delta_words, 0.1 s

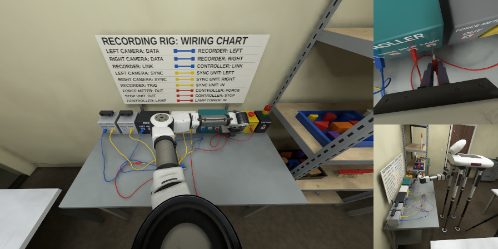R 252 606 512, 0 91 41, 100 -1 1, 12. Base. Head 0 46. Camera 672, 0 72 70, 100 0 0

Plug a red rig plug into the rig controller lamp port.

R away 5 close 12 B500500500 E501500
